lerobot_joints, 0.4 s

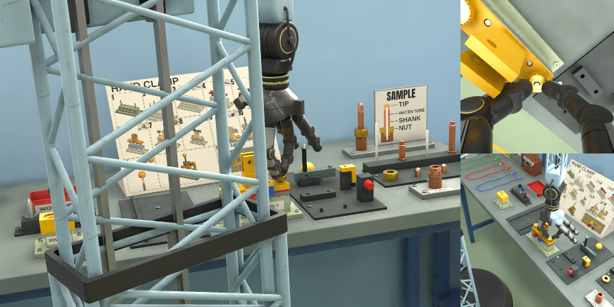R joints 70 65 0 116 9 -1 -9, 236 -479 108, 0 0 -100, 35 -94 0, 11, tips 0 -18 176, 30 125 157, 0 16 178, -30 125 157. Torso joints 899. Camera -952 478 585, 79 -55 -28, -59 -81 -7
{"j1.pos": 70.0, "j2.pos": 64.8, "j3.pos": 0.2, "j4.pos": 115.7, "j5.pos": 9.0, "j6.pos": -0.8, "j7.pos": -9.5, "grip.pos": 7, "thumb_x.pos": 0.0, "thumb_y.pos": -18.1, "thumb_z.pos": 176.2, "index_x.pos": 30.3, "index_y.pos": 124.9, "index_z.pos": 156.8, "middle_x.pos": 0.0, "middle_y.pos": 15.7, "middle_z.pos": 178.3, "ring_x.pos": -30.3, "ring_y.pos": 124.7, "ring_z.pos": 156.8, "t1.pos": 898.7}

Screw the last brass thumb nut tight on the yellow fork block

{"j1.pos": 69.8, "j2.pos": 64.5, "j3.pos": 0.1, "j4.pos": 115.8, "j5.pos": -8.2, "j6.pos": -0.4, "j7.pos": -25.9, "grip.pos": 22, "thumb_x.pos": 0.0, "thumb_y.pos": -30.1, "thumb_z.pos": 176.2, "index_x.pos": 30.3, "index_y.pos": 124.3, "index_z.pos": 156.6, "middle_x.pos": 0.0, "middle_y.pos": 28.6, "middle_z.pos": 178.4, "ring_x.pos": -30.3, "ring_y.pos": 124.4, "ring_z.pos": 157.2, "t1.pos": 898.7}
